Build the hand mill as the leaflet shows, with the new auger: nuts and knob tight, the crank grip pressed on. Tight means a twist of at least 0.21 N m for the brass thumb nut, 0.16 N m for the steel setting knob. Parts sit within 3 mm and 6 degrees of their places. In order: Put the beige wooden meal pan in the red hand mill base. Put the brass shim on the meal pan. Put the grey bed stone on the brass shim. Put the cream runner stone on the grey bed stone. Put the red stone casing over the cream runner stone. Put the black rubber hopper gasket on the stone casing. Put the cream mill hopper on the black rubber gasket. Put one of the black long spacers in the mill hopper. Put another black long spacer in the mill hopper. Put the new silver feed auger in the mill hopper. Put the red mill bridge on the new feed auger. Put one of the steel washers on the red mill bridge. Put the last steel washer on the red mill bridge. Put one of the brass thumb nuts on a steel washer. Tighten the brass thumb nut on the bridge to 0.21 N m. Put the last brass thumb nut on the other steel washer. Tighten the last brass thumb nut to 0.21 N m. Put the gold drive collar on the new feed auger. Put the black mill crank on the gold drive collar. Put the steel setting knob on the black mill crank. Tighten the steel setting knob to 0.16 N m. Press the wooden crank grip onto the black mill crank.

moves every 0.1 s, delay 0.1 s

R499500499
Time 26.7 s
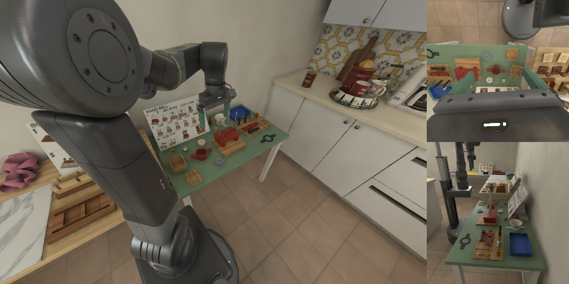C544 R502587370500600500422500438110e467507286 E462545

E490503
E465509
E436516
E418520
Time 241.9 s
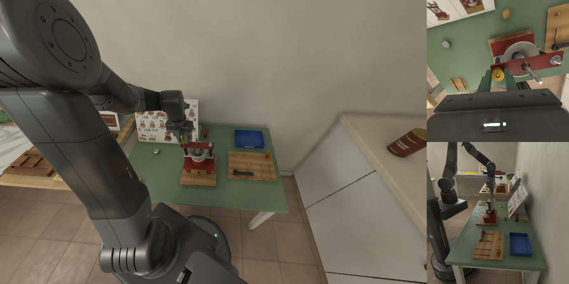C550 R464634362500600500598500480028e449511296 E439550

hold
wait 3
R499499499500525500500
R499499499500549500500
R499499499500558500500
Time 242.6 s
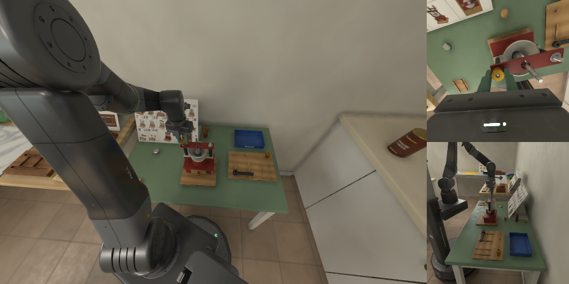C550 R464634361500600500590500456028e449511296 E439550

R499499499500560500500
R499499500500560500500
R499500500500559500500
R498499500500559500500
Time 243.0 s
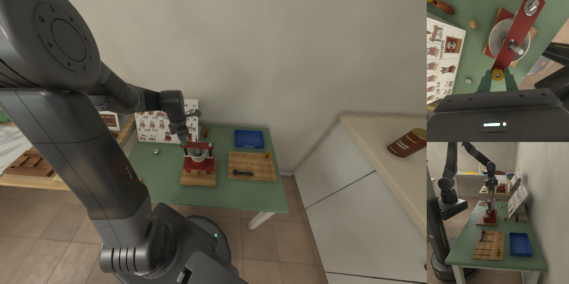C550 R464634362500600500523500403028e449511296 E439550

R498499500500560500500
R498499501500560500500
R498500501500560500500
R498500501501560500500
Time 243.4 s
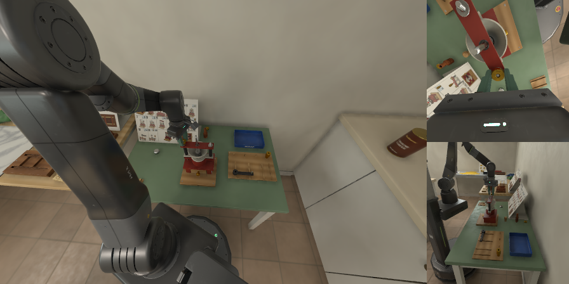C550 R464634362500600500438500421028e449511296 E439550

R498500501501560500500
R498500501500559500500
R498500502501559500500
R499500502501560500500
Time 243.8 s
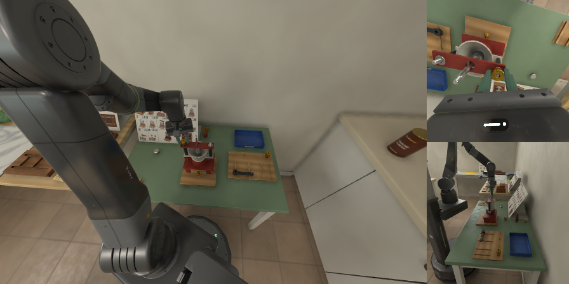C550 R464634361500600499400500499028e449511296 E439550

R499500502501560500500
R499500502501560500500
R499500502501560500500
R499500502501559500500
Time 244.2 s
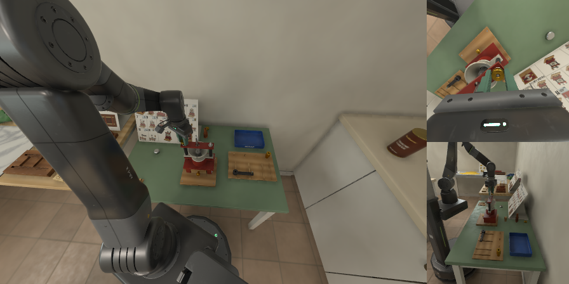C550 R464634361500600499437500578028e449511296 E439550

R500499501501559500500
R500499501500560500500
R500499501500560500500
R500499501500560499500
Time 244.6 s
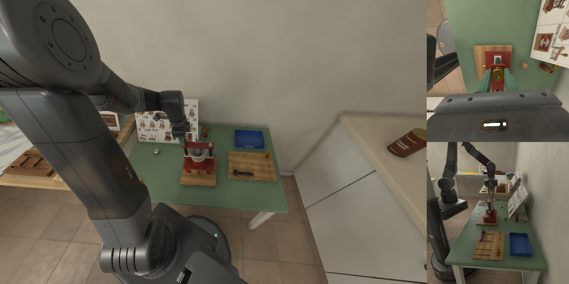C550 R464634361499600500521500598028e449511296 E439550

R500499500500559499500
R500499500500559500500
R500499500501556500500
R500499500501535500500
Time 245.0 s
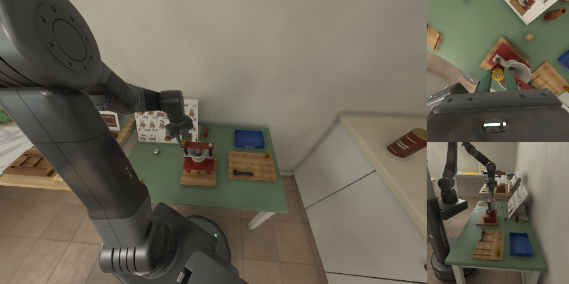C550 R464634361500600500589500545028e449511296 E439550

R499499500500512500500
hold
hold
R499499500500499500515
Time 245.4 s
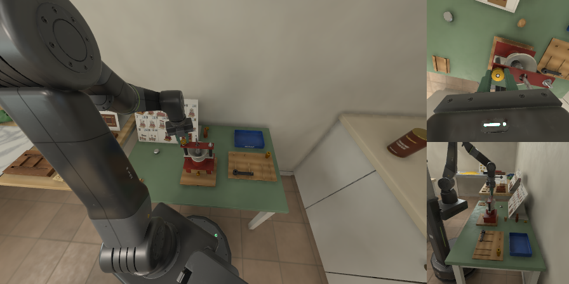C550 R464634361500600500597500526028e449511296 E439550

R499499500501499500509
hold
R499499500500500500500
hold
hold
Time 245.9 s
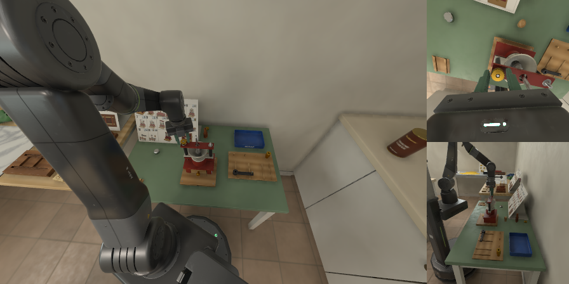C550 R464634362500600500597500526037e449511296 E439550

R500500498500496500500
R500500498500476500500
R500500499500456500500
R499499499500447500500
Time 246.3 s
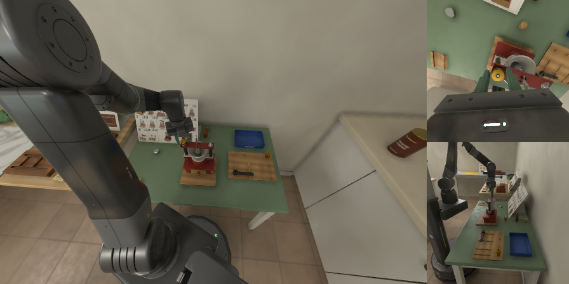C550 R464634361500600500587500549037e449511296 E439550

R499499499500445500500
R500500499501445500500
R500500499500445500500
R500499499500445500500
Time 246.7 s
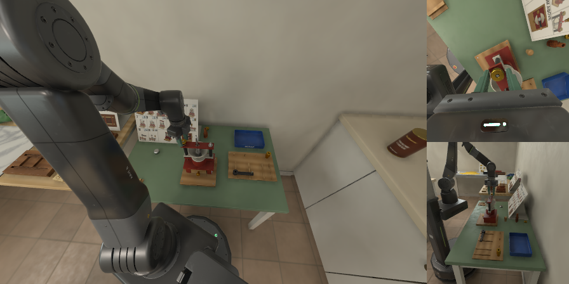C550 R464634361500600500523500597037e449511296 E439550

R499500500500445500500
R499500499500445500500
R499500499500445500500
R500499499500446500500
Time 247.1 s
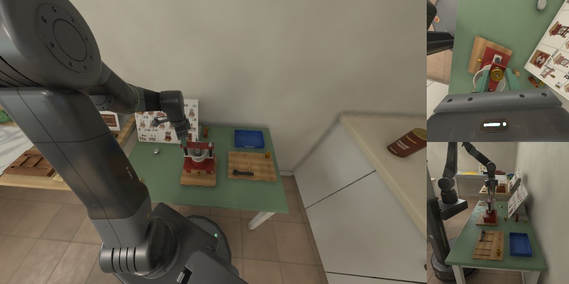C550 R464634361500600500443500582037e449511296 E439550

R500499499500446500500
R500499499500445500500
R500499499500445500500
R500499499500445500500
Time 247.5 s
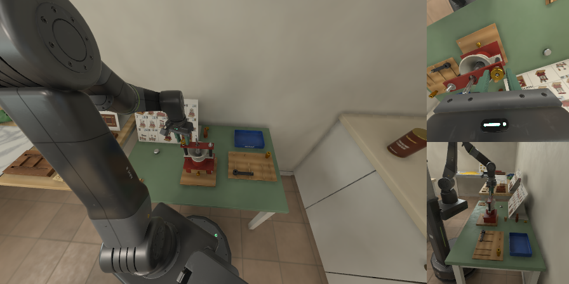C550 R464634362500600500401500514037e449511296 E439550

R500499499500445500500
R499499499500445500500
R499500499500445500500
R499500499501445500500
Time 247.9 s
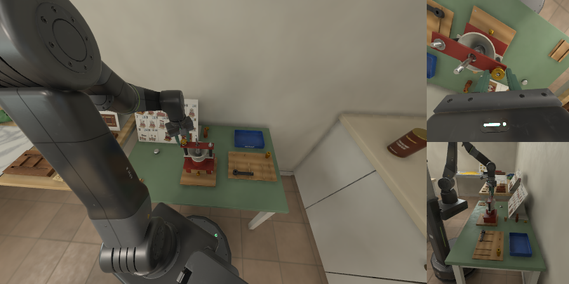C550 R464634362500600500423500436037e449511296 E439550

R500500500501445500500
R500499500500445499500
R499499500500445499500
R499500499500445500500
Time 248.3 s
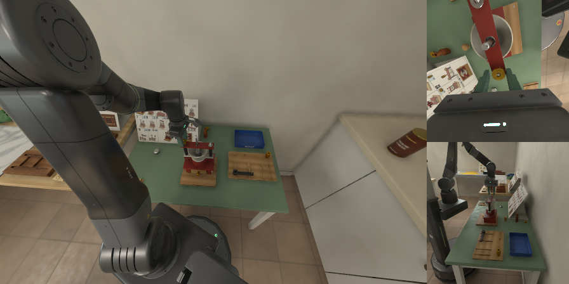C550 R464634362500600500496500400037e449511296 E439550

R500500498500445500500
R500499499500445500500
R500499499500445500500
R500499499500446500500
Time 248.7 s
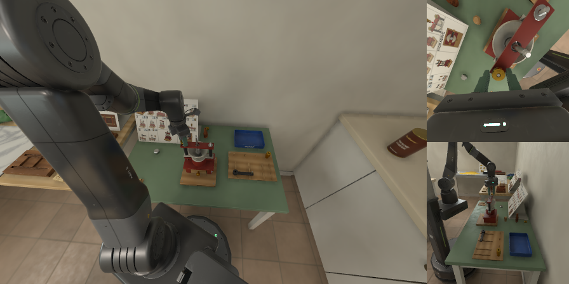C550 R464634362500600500571500430037e449511296 E439550

R500500499500449500463
R500500499500468500500
R500499499500489500500
hold
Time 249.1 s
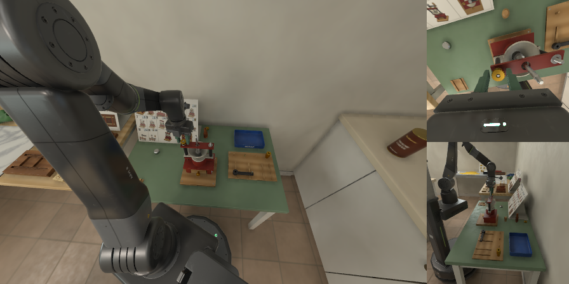C550 R464634362500600500598500482027e449511296 E439550

R499499500501504500500
R499499500501525500500
R499499499500547500500
R499499499500558500500
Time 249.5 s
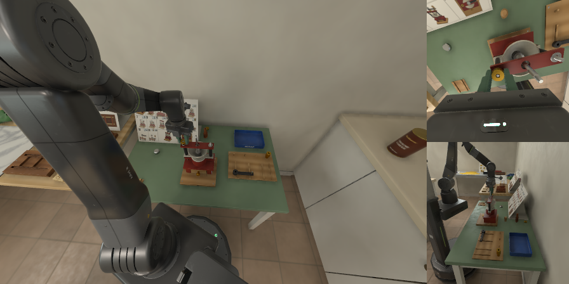C550 R464634362500600500591500458027e449511296 E439550

R499500500500560500500
R499500500500560500500
R498500500501560500500
R498500500501559500500
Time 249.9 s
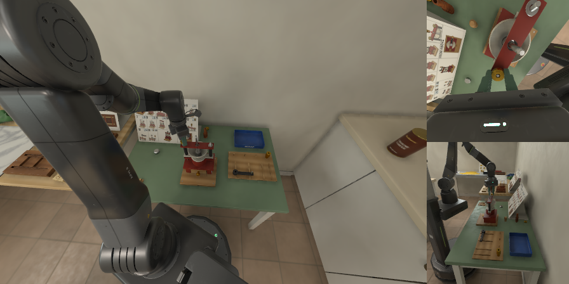C550 R464634362500600500524500403027e449511297 E439550

R498500500500559500500
R498500501501560500500
R498500501501560500500
R499500501501560500500
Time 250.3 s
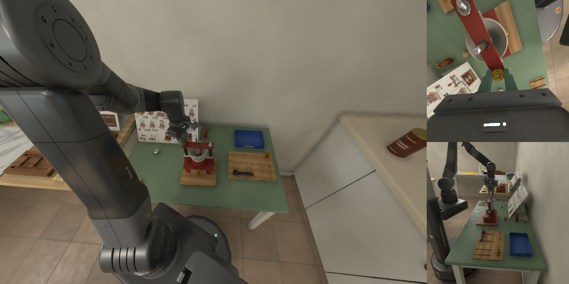C550 R464634362500600500439500420026e449511297 E439550

R499500501501560500500
R499500501501560500500
R499499501501560500500
R499500501501560500500
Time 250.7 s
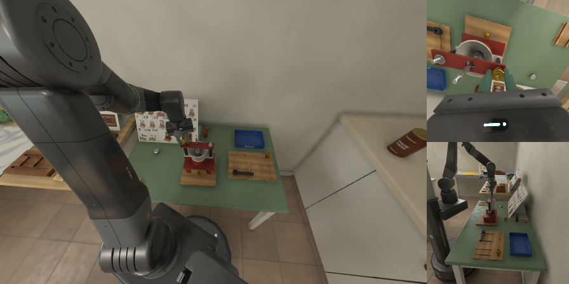C550 R465634361500600500400500498026e449511297 E439550

R499500501501559500500
R499500501500559500500
R500499501500560500500
R500499501500560500500
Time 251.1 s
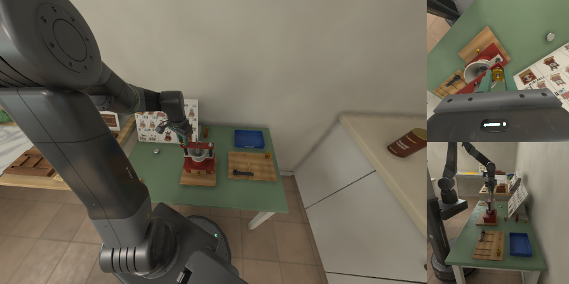C550 R464634361500600500435500576026e449511297 E439550

R500499501500560499500
R500499501500560499500
R500499501500560500500
R500500500500560500500
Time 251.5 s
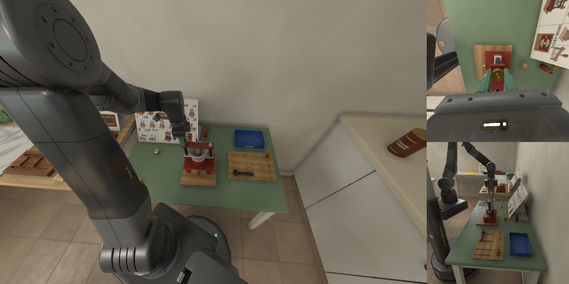C550 R464634361500600500519500598026e449511297 E439550

R500500500500560500500
R500500500500559500500
R500500500500555500500
R500500500500535500500
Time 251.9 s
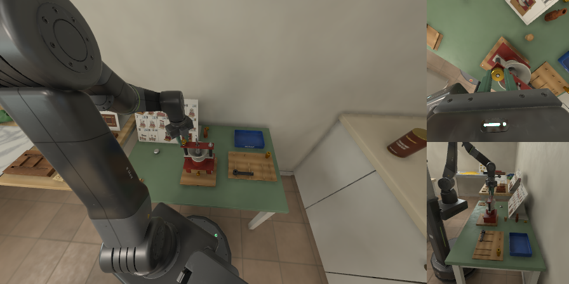C550 R464634361500600500588500547026e449511297 E439550

hold
hold
hold
R499499500500500500515
R499499500500500500511
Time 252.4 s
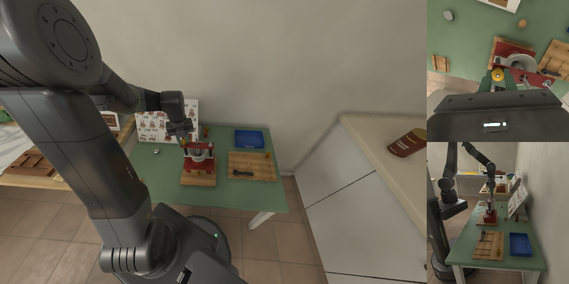C550 R464634361500600500596500527026e449511297 E439550

hold
hold
hold
R500500498
R500500498500486500500
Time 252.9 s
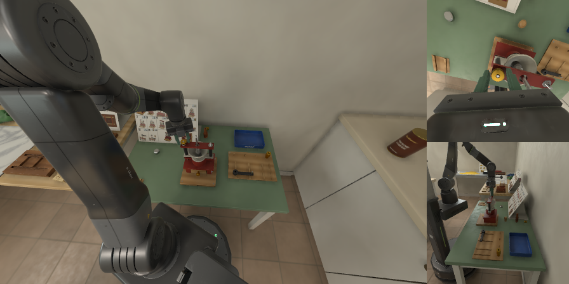C550 R464634362500600500596500527037e449511297 E439550

R500500499500463500500
R500499499501447500500
R500499499501441500500
R500499499500441500500
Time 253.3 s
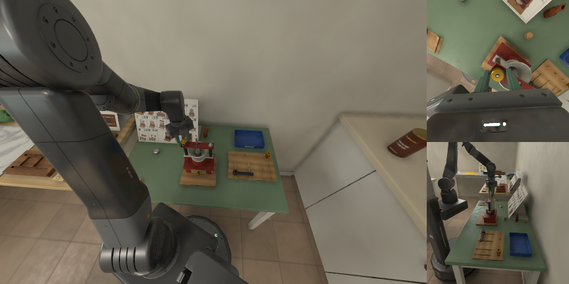C550 R464634361500600500565500576037e449511296 E439550

R499500500500441499500
R499500500500441500500
R500500499500441500500
R500499499500441500500
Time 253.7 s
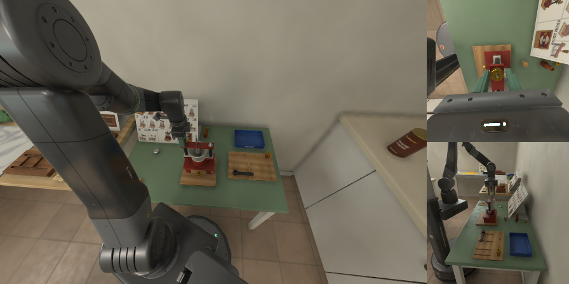C550 R464634362500600500481500598037e449511297 E439550

R500499499500441500500
R499499499500441500500
R499499499500441500500
R499499499500441500500
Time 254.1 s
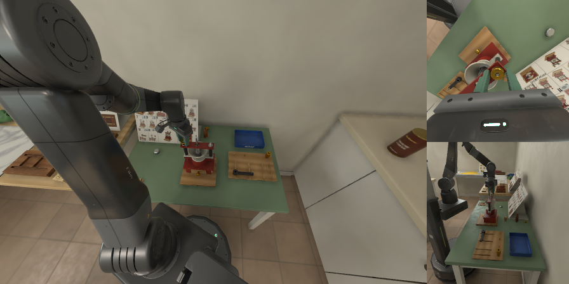C550 R465634362500600500411500547037e449511296 E439550

R500500499500441500500
R500500499500441500500
R499500499500441500500
R499499499501441499500
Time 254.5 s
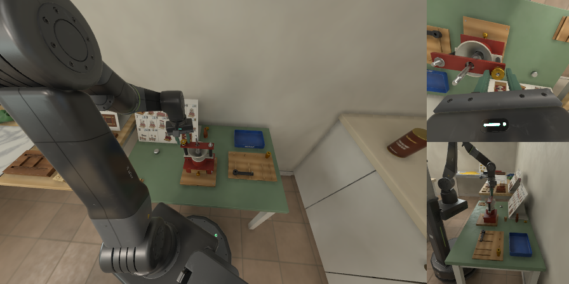C550 R464634362500600500408500460037e449511297 E439550

R500499499501441499500
R500499499500441500500
R500500499500441500500
R500500499500441500500
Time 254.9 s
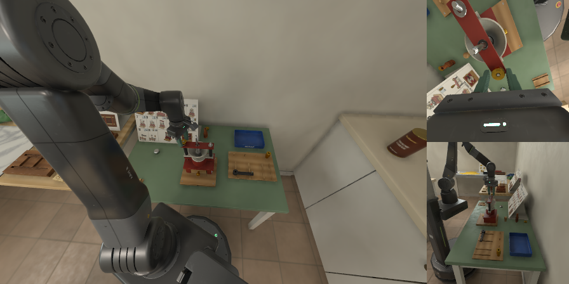C550 R464634362500600500474500403037e449511296 E439550

R499500499500441500500
R499500499500441500500
R500500499500441500500
R500499499500441500500
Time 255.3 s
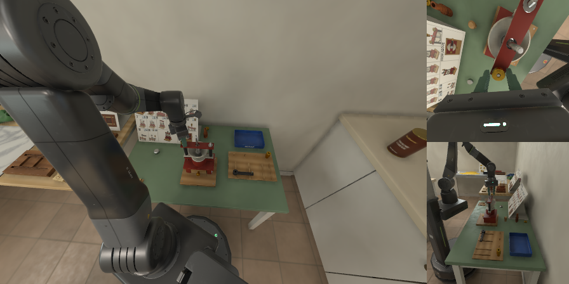C550 R464634362500600500559500419037e449511297 E439550

R500499499501441500500
R499499499501455500463
R499500499500479500500
R499500499500494500500
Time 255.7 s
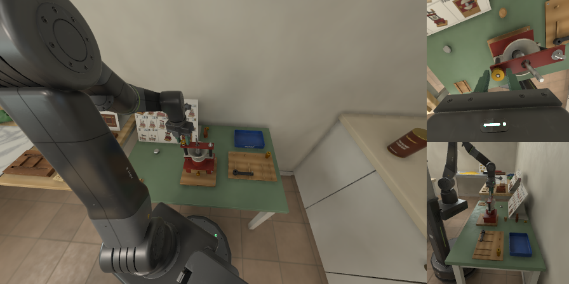C550 R464634361500600500598500479036e449511297 E439550

hold
hold
R499500500500501500500
R499500500500514500500
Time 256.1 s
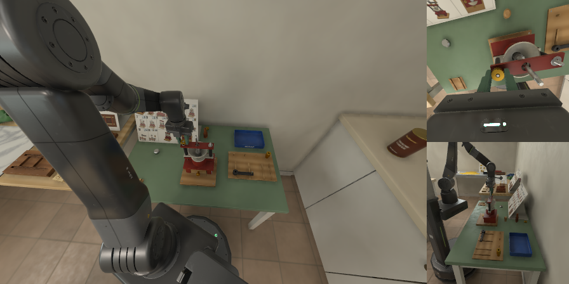C550 R464634361500600500598500481028e449511297 E439550

R499500500500538500500
R499500500500554500500
R499500500500559500500
R499500500500560500500
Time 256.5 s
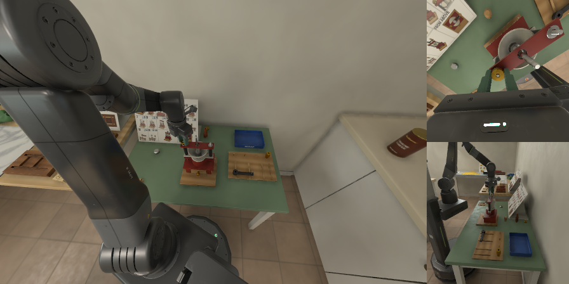C550 R464634362500600500563500423028e449511297 E439550

R499500500500560500500
R499500500500560500500
R498500500500560500500
R498500500500560500500
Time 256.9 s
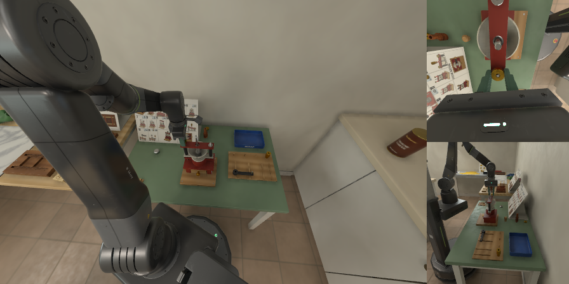C550 R464634362500600500479500402028e449511297 E439550

R498500501500560500500
R498500501500560500500
R499500501500560500500
R499500501500560500500
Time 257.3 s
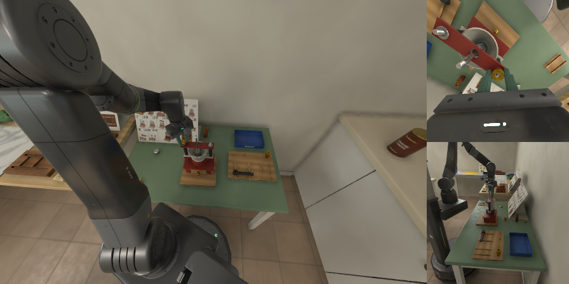C550 R465634362500600500411500455028e449511297 E439550

R499500501500560500500
R499500501501560500500
R499500501501560500500
R499500501501560500500
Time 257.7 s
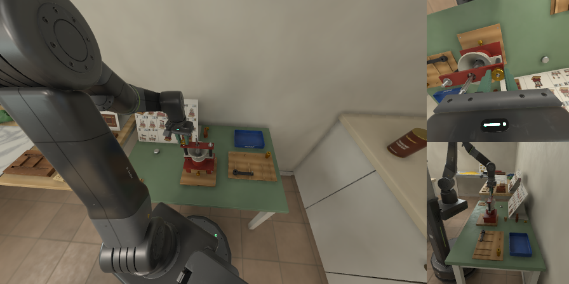C550 R464634361500600500409500542028e449511297 E439550

R499500501501560500500
R500500501500560500500
R500499501500560500500
R500499501500560499500
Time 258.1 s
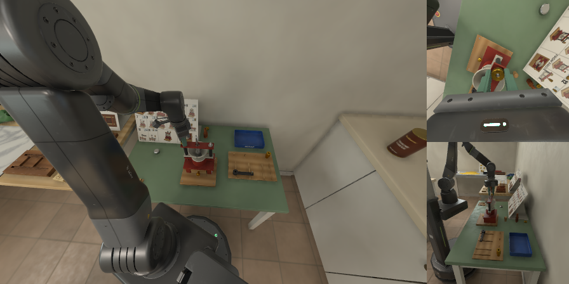C550 R464634361499600500476500597028e450511297 E439550

R500499501500560499500
R500499501500560500500
R500499501501560500500
R500499501500560500500
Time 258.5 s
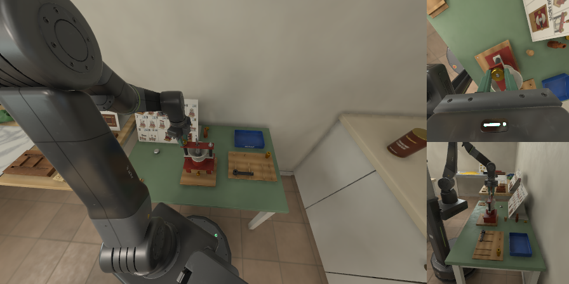C550 R464634361500600500561500580028e449511297 E439550

R500499501500560500500
R500499501500546500500
R500499500500523500500
hold
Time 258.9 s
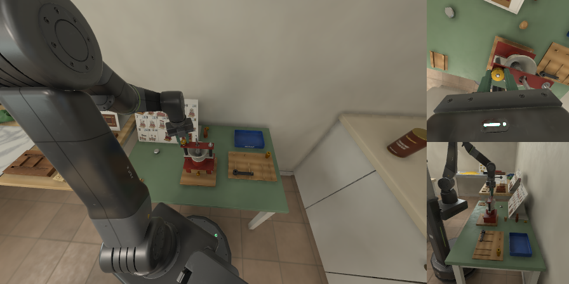C550 R464635361500600500596501528028e449511297 E439550

hold
R499499500500500500515
R499499500500500500509
hold
hold
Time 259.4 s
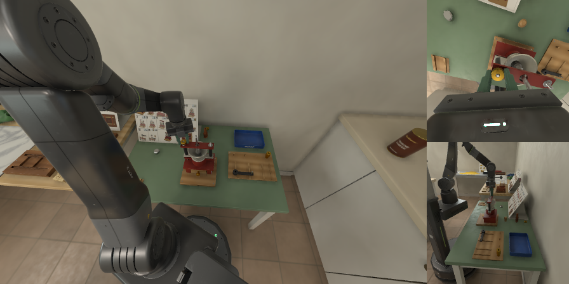C550 R464634362500600500596500527037e449511297 E439550

R500500500500496500500
R500500499500476500500
R500499498500453500500
R500499498501443500500
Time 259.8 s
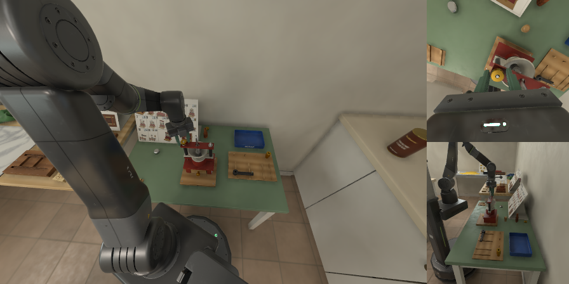C550 R464634361500600500580501560037e449511297 E439550

R500500499501441500500
R499500499500441500500
R499500499500441499500
R499499499500441500500
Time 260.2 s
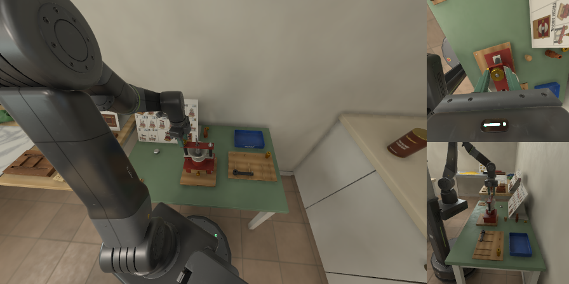C550 R464635361500600500504500600037e449511297 E439550

R500499499500441500500
R500500500500441500500
R499500499500441500500
R499499499500441500500
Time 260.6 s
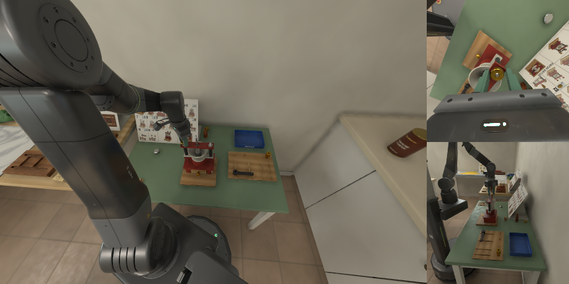C550 R464635362500600500424500565037e449511297 E439550

R500499499500441500500
R500499499500441500500
R499500499500441500500
R499500499500441499500
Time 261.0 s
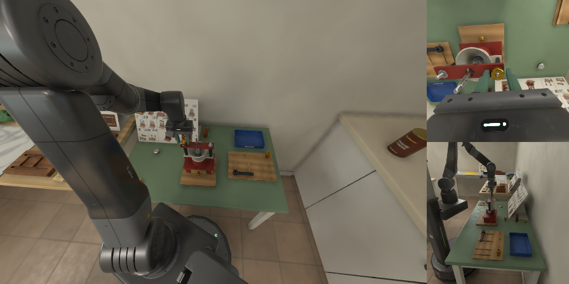C550 R464635362500600500402500482037e449511297 E439550

R499500499500441499500
R500499499500441500500
R500499500500441500500
R500500500500441500500
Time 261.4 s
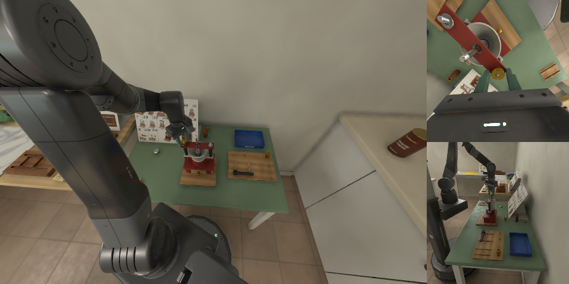C550 R464635362500600500452500412037e449511297 E439550

R499500499500441500500
R500500499500441500500
R500499499500441500500
R500499499500441500500
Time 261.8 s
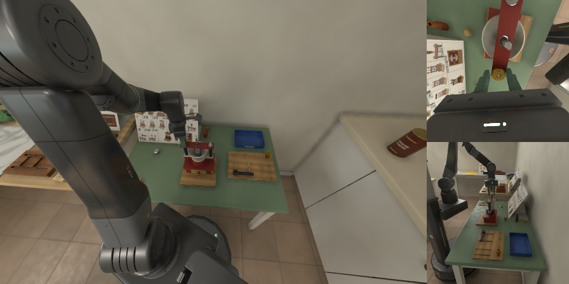C550 R464635362500600500539500408037e449511297 E439550

R500499499500441500500
R500500499500441500500
R499500499500446500463
R499500499500466500500
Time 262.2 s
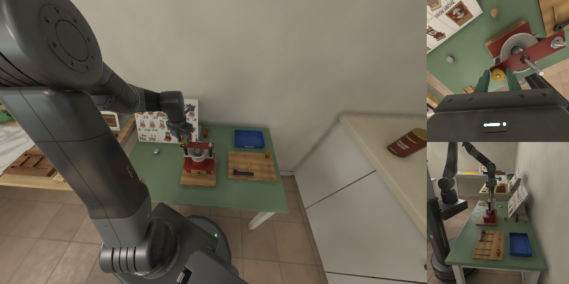C550 R464635362500600500595500470037e449511297 E439550

hold
R500499499
hold
hold
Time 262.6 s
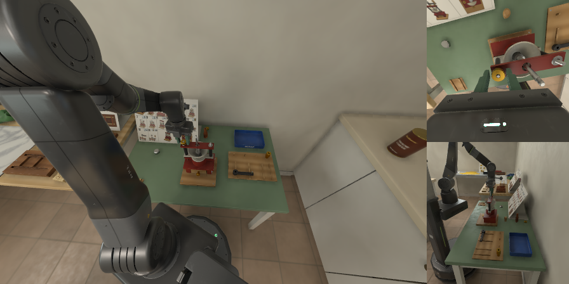C550 R464635361500600500598500480027e449511297 E439550

hold
hold
R499499500501504500500
R499499500501524500500
R499499499500547500500
